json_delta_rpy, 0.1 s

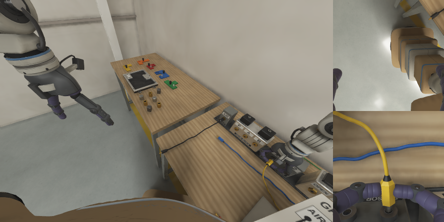R 344 -432 899, -1 1 -100, 82 57 0, 9, tips 0 -14 129, 0 12 128. L 258 273 1207, 0 0 -100, 0 -100 0, 126, tips 0 75 146, 0 -74 147. Base. Camera 95 11 1452, 68 11 -73, 15 -99 0

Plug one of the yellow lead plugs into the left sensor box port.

{"right": {"position": {"x": 1.1, "y": -1.8, "z": -0.4}, "grip": 0.00}}
